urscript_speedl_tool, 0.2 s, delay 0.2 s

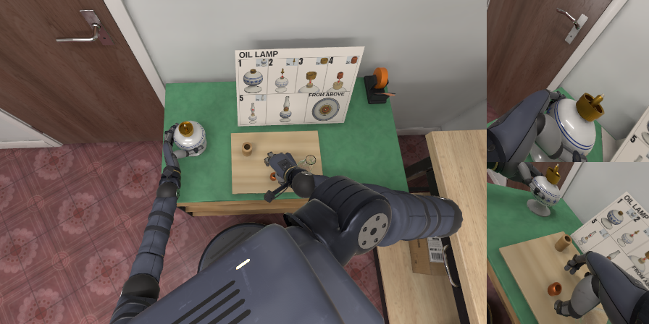R 111 962 255, 1 100 1, -45 0 89, 60, tips 15 9 124, 24 84 126, 7 84 125, -10 40 66, -21 39 60. L -199 945 383, 63 26 73, 76 0 -65, 96, tips 16 16 119, 22 -105 124, 4 -107 124, -12 -106 122, -28 -104 103. Base. Camera 1753, 0 96 29, 100 0 0

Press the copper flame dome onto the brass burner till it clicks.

speedl(in_tool([0.000, -0.002, 0.002, 0.00, 0.00, 0.00]), a=5) # right
rq_move(95) # right
set_thumb([0.000, 0.000, 0.000]) # right
set_index([0.000, 0.000, 0.000]) # right
set_middle([0.000, 0.000, 0.000]) # right
set_ring([0.000, 0.000, 0.000]) # right
set_little([0.000, 0.000, 0.000]) # right
speedl(in_tool([0.000, 0.000, 0.000, 0.00, 0.00, 0.00]), a=5) # left
rq_move(8) # left
set_thumb([0.000, 0.000, 0.000]) # left
set_index([0.000, 0.000, 0.000]) # left
set_middle([0.000, 0.000, 0.000]) # left
set_ring([0.000, 0.000, 0.000]) # left
set_little([0.000, 0.000, 0.000]) # left
set_base([0.000, 0.000, 0.00])
